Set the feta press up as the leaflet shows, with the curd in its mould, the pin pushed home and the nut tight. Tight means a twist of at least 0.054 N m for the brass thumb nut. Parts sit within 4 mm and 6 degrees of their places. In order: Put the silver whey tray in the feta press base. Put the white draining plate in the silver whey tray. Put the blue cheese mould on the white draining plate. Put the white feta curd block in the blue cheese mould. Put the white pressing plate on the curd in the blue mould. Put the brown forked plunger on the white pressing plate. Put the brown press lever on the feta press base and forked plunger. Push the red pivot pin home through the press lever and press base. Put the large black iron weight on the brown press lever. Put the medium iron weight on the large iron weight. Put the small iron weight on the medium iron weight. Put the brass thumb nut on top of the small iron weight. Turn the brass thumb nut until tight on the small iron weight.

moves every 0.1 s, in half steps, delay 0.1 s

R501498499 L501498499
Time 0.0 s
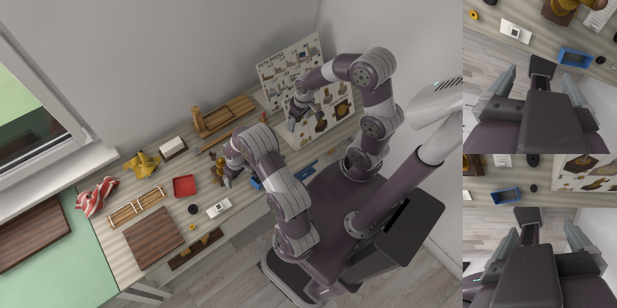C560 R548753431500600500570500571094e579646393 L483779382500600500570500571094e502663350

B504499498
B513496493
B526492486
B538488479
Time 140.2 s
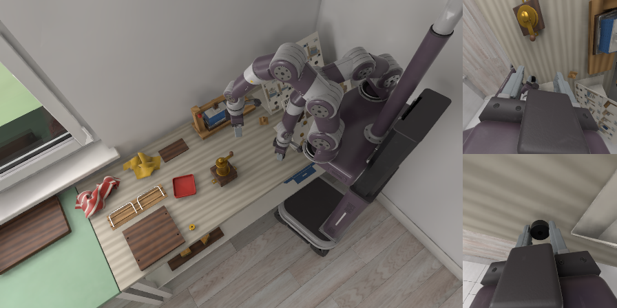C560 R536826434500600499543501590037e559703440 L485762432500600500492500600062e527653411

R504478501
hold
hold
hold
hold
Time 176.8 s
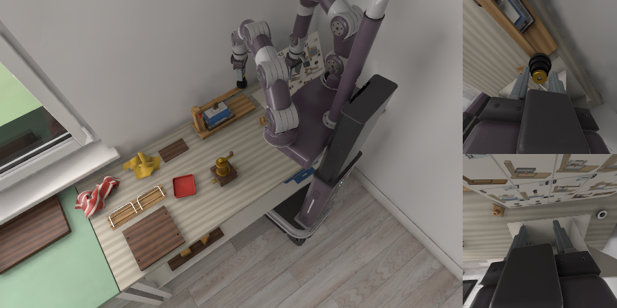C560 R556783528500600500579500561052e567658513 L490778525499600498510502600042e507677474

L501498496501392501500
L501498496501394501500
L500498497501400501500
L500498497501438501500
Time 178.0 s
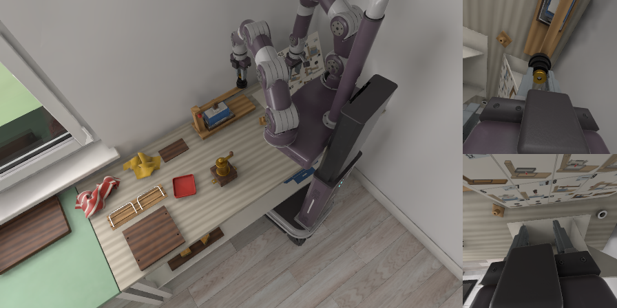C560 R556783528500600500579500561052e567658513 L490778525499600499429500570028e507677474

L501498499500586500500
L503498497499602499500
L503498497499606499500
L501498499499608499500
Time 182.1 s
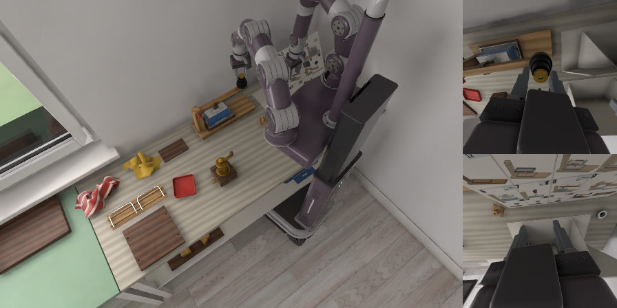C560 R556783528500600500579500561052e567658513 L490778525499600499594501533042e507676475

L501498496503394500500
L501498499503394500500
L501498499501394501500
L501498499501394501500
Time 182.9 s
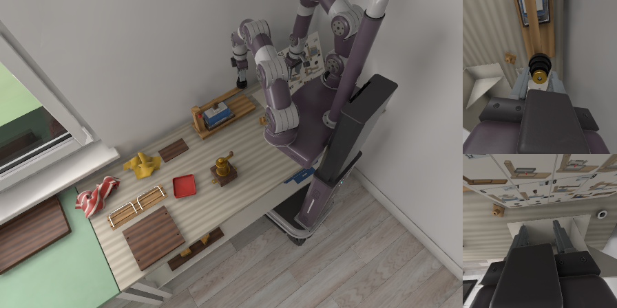C560 R556783528500600500579500561052e567658513 L490778525499600499470501595040e507676474

L501498499500566500500
L501498496499596499500
L501498496499606499495
L500498497499606499500
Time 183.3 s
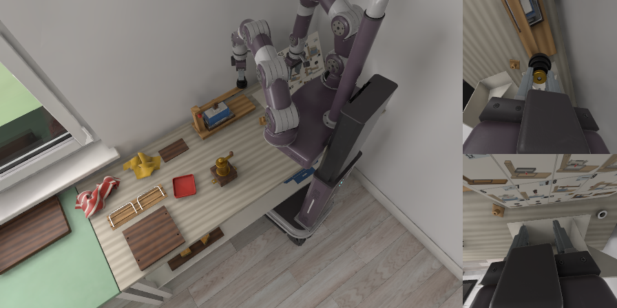C560 R556783528500600500579500561052e567658513 L490778525499600499508501600028e507677474

L500498497499606499500
L501500496499606499500
L500500494499608499500
L498498496499606499500
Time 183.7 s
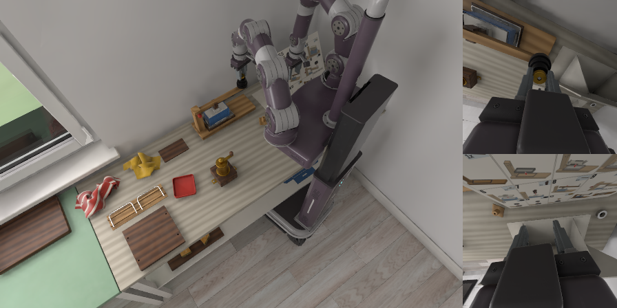C560 R556783528500600500579500561052e567658513 L490778525499600499583501555028e507676474

L498498496499604499500
L497498494499606499500
L497498494499606499500
L497498494500606500500
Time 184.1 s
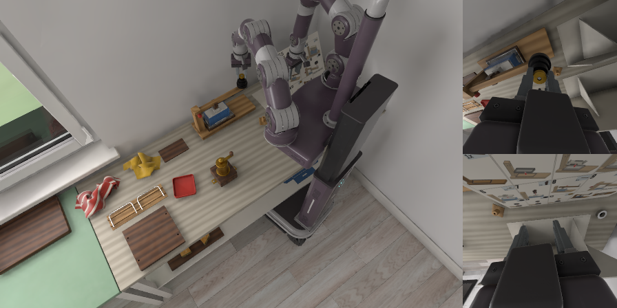C560 R556783528500600500579500561052e567658513 L490778525500600499598500479028e507677475

L497498494500606500500
L497498494500608500500
L498498496499608499500
L498498496499608499500
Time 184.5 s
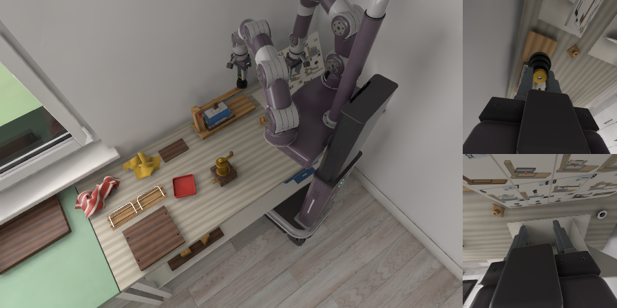C560 R556783528500600500579500561052e567658513 L490778525499600499561500421028e507676474

L500498497500608500500
L500498497500584500500
L503498497500540500500
hold
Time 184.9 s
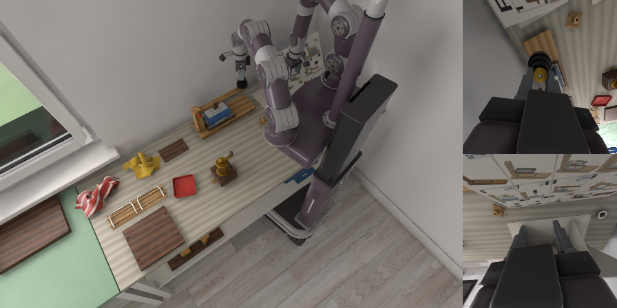C560 R556783528500600500579500561052e567658513 L490778525499600499489499401029e507676474

hold
hold
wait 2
L503498497500500500515
L504498496500494500514
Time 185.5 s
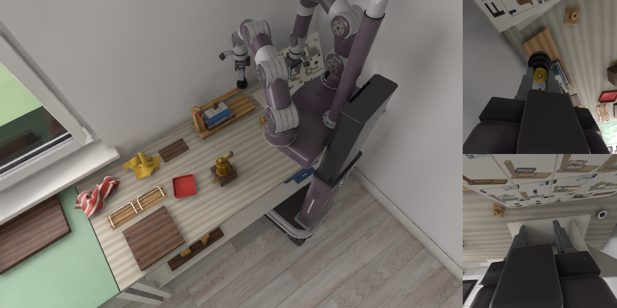C560 R556783528500600500579500561052e567658513 L490778525499600499488499401028e507676474

L503498497500458500500
L501498499501420501500
L500500497501402501500
L500498497503398500500
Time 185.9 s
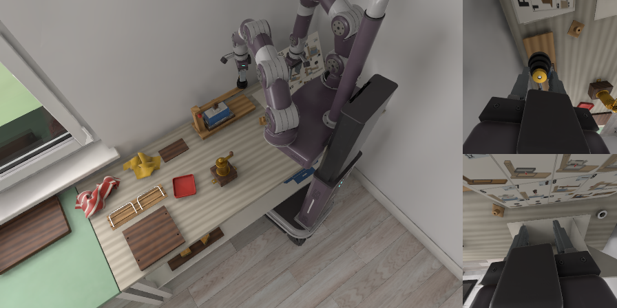C560 R556783528500600500579500561052e567658513 L490778525499600499528499404042e507676474

L500498497501398501500
L500500497500398500500
L501500496500398500500
L500498497501398501500
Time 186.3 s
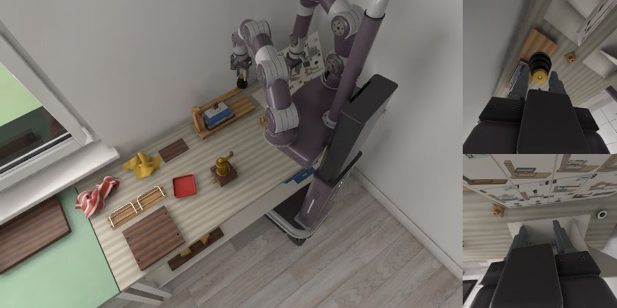C560 R556783528500600500579500561052e567658513 L490778524499600499587500451042e507676474

L501498499501400501500
L501498499501400501500
L500498497501398501500
L501498496501398501500
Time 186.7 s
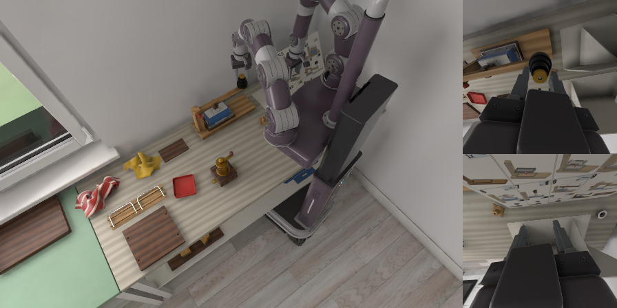C560 R556783528500600500579500561052e567658513 L490778525499600499597502525042e507676474

L501500496503398500500
L500500497503398500500
L500498497500400500500
L500498497500400500500
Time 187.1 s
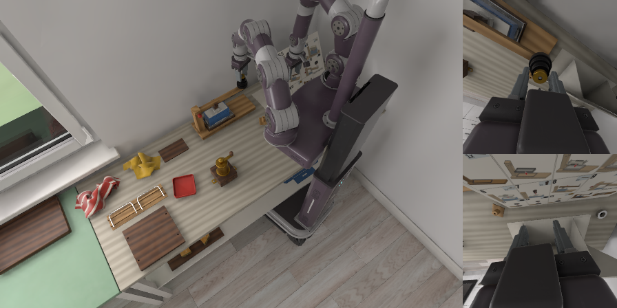C560 R556783528500600500579500561052e567658513 L490778524499600499543501590042e507676474

L501498499501398501500
L500498497501404501500
L500498497501442501500
L500498497501480501500
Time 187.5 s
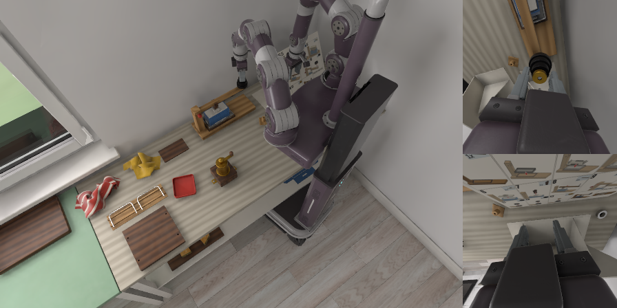C560 R556783528500600500579500561052e567658513 L490778524499600499483501599042e507676474

hold
L503498497500500500482
hold
L500498497
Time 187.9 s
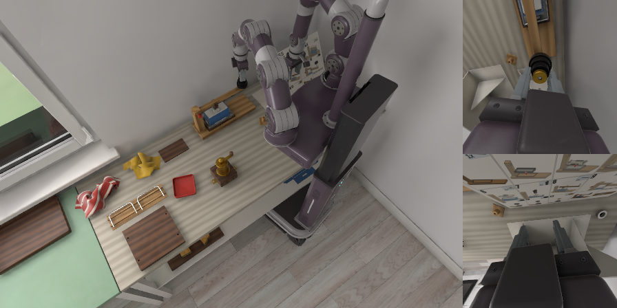C560 R556783528500600500579500561052e567658513 L491778524499600499479501598028e507676474

hold
L500498497500508500500
L499498499500546500495
L499500499499584499500
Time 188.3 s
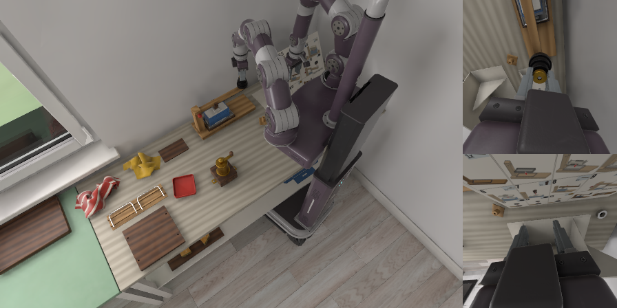C560 R556783528500600500579500561052e567658513 L490778524499600499486501599029e507676474

L500500497499602499500
L500498497499606499500
L500498497499606499500
L499498499500606497500
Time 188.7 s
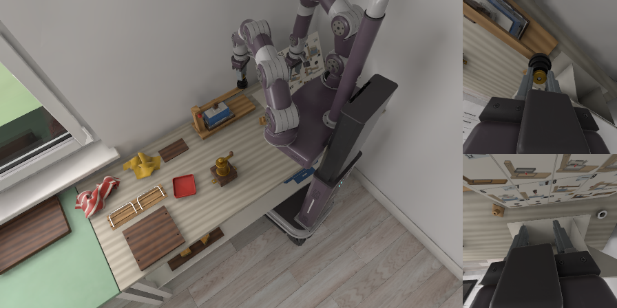C560 R556783528500600500579500561052e567658513 L490778525499600499558502582029e507677474

L500498497499608499500
L498498496499606501500
L498498496500606500500
L497498494499608499500
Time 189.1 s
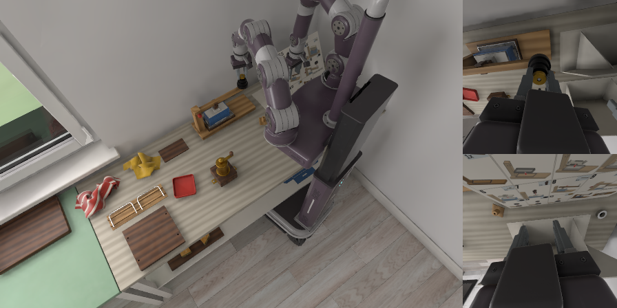C560 R556783528500600500579500561052e567658513 L491778525499600499599501516029e507677474

L496498496499606499500
L494498497500606500500
L497498497500606500500
L500498497499608501500
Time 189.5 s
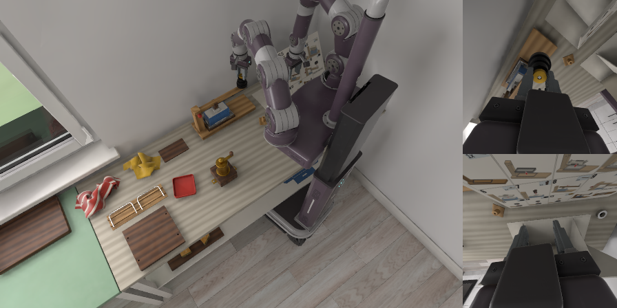C560 R556783528500600500579500562052e567658513 L490778525500600499580500440029e507677474

L500498500500608500500
L499498499500606500500
L499498499500606500500
L499498499500600500505
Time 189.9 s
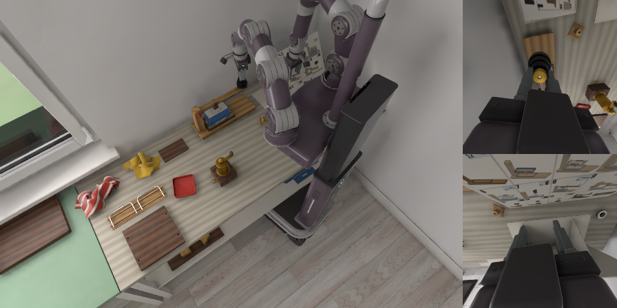C560 R556783528500600500579500561052e567658513 L490778525499600499513499401028e507677474

L501498499500562500505
L501498499500524500500
hold
hold
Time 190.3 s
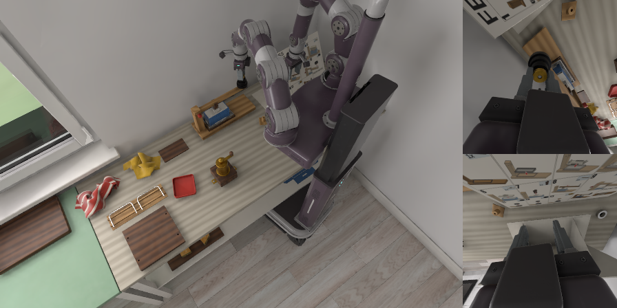C560 R556783528500600500579500561052e567658513 L490778525499600499475498403028e507677475

hold
L501498499501500499517
hold
hold
hold
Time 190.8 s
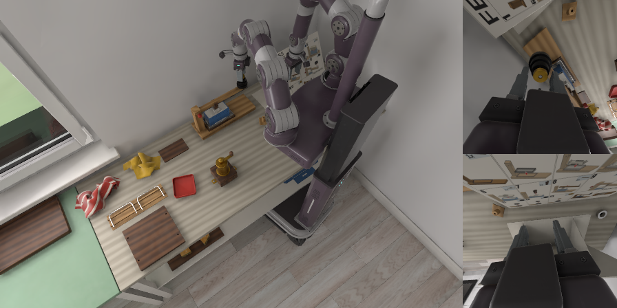C560 R556783528500600500579500561052e567658513 L490778525499600499475499403045e507677474

L498488496
L500470494
L504454484
L510446468
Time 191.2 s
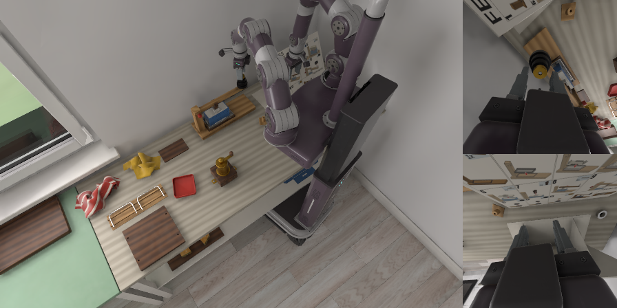C560 R556783528500600500579500561052e567658513 L490774525499600499475499403045e507675473

L516442447
L523442427
L526446418
L527458419
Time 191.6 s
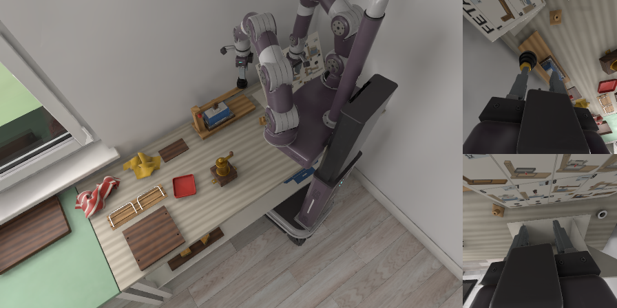C560 R556783528500600500579500561052e567658513 L494762513499600500475500403045e510662463

L524470432
L519478447497500500500
L513486465
L506494484
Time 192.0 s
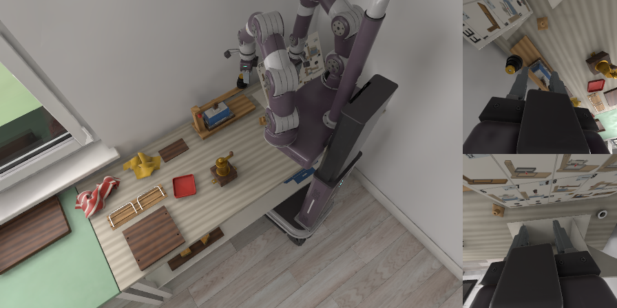C560 R556783528500600500579500561052e567658513 L498756500499600500475500403045e515653451

hold
hold
hold
hold
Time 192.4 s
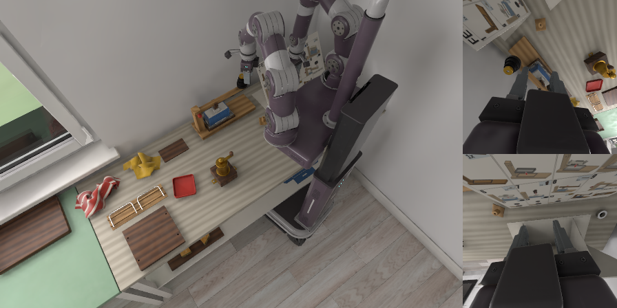C560 R556783528500600500579500561052e567658513 L499756499499600499475499403045e515652450

L501498496
hold
hold
hold
L494510516
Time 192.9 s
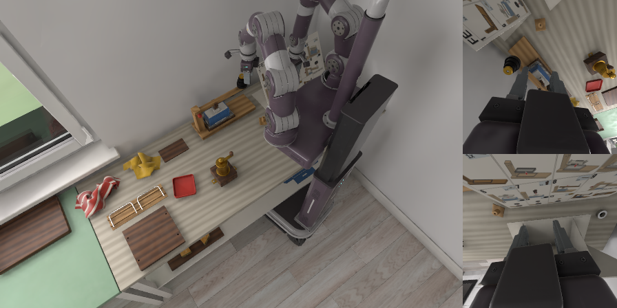C560 R556783528500600500579500561052e567658513 L499756499499600499475499403045e515652450

L486522536
L483536560
L481544577
L477544582
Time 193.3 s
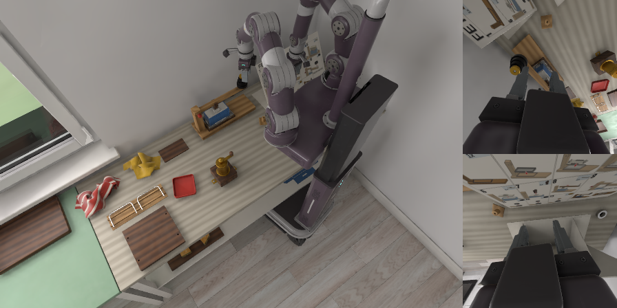C560 R556783527500600500579500561052e567658513 L496762509499600498475498403045e513658457

L475540578
L480538555
L487532532
L495518514
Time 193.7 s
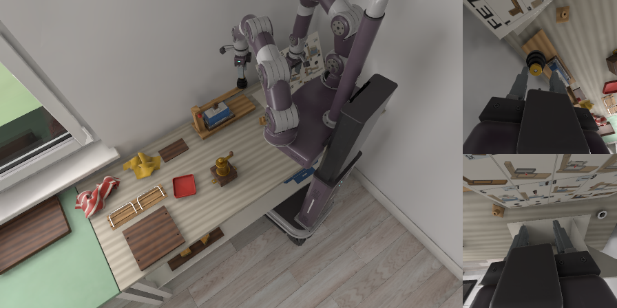C560 R556783528500600500579500561052e567658513 L491771523499600498475498403045e509671471

L499506504
hold
L500498497
hold
hold
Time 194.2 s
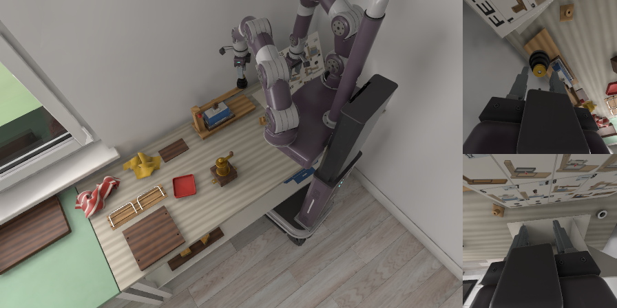C560 R556783528500600500579500561052e567658513 L491773525499600499475499403045e508673472

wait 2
L500516497
L498530496
L497526497
L499512499
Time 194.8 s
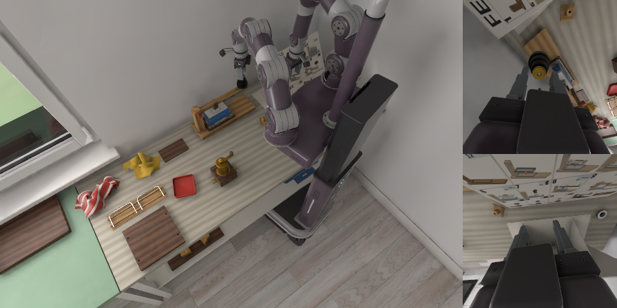C560 R556783528500600500579500561052e567658513 L490776524499600499475498403045e508675473

L500504497
hold
hold
L500498497500500500479
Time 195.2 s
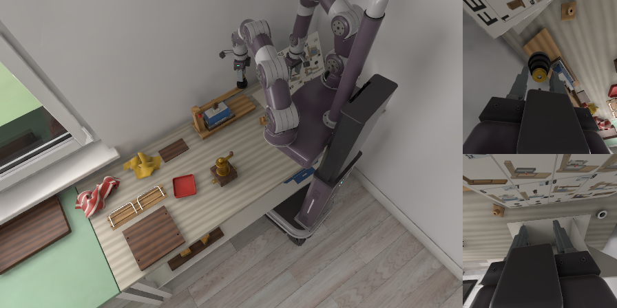C560 R556783528500600500579500561052e567658513 L490778525499600499475499403045e507676474

hold
hold
hold
L500498497
L499498501500500500495
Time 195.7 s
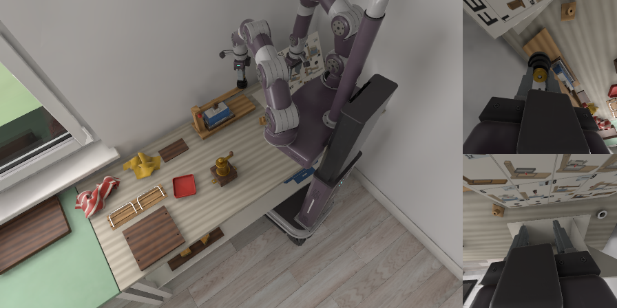C560 R556783528500600500579500561052e567658513 L490778525499600499475498403028e507676474

L497500503
hold
hold
hold
L499498499503502500517
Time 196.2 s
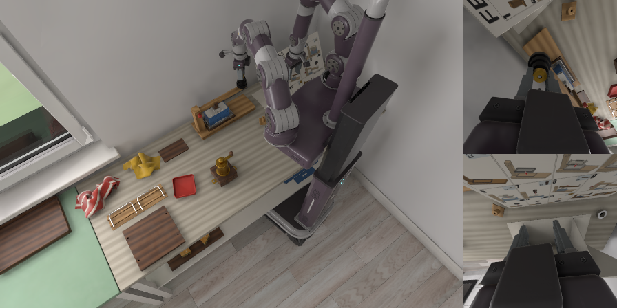C560 R556783528500600500579500561052e567658513 L490778525499600498476498403028e507677475

hold
L500498497500500500500
L501498499
L501488499
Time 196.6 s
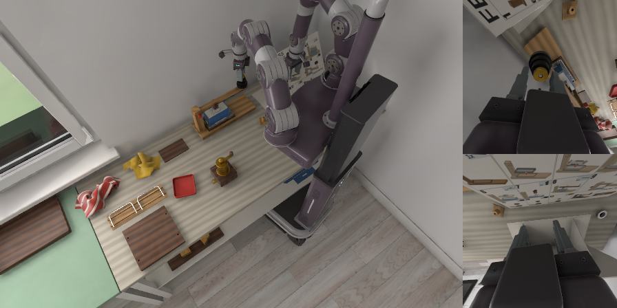C560 R556783528500600500579500561052e567658513 L490778525499600499475499403045e507677475

L501470499
L505454488
L510448468
L516444444
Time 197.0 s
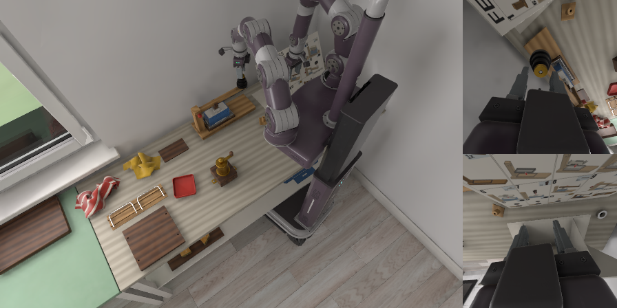C560 R556783528500600500579500561052e567658513 L490771524499600499475499403045e508670470

L522440423
L524446414
L524460417
L522472431
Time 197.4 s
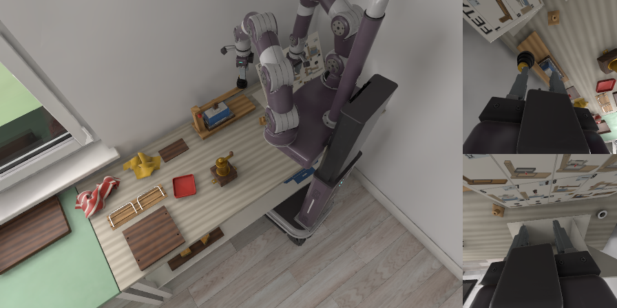C560 R556783527500600500579500561052e567658513 L495760509499600500475500403045e513657456

L519480447
L513488465
L506494484
L503498494
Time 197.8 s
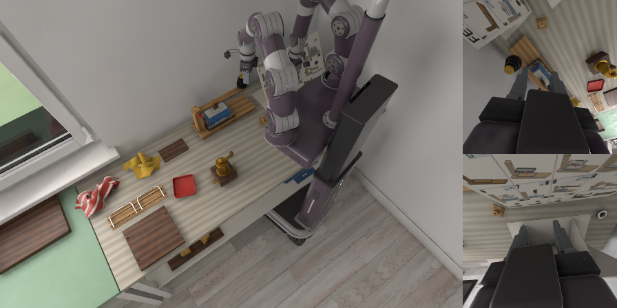C560 R556783528500600500579500561052e567658513 L498756499499600500475499403045e515653450

hold
hold
hold
hold
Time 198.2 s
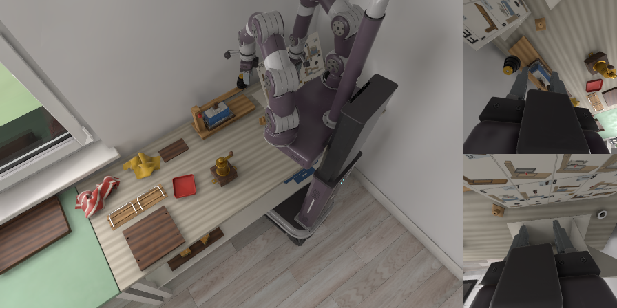C560 R556783528500600500579500561052e567658513 L498756499499600499475499403045e515653450

hold
hold
hold
hold
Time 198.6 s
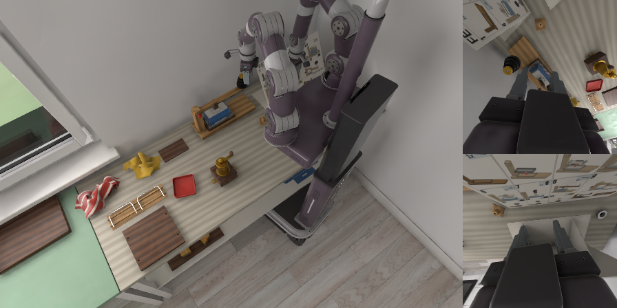C560 R556783528500600500579500561052e567658513 L498756499499600499475499403045e515653450

hold
hold
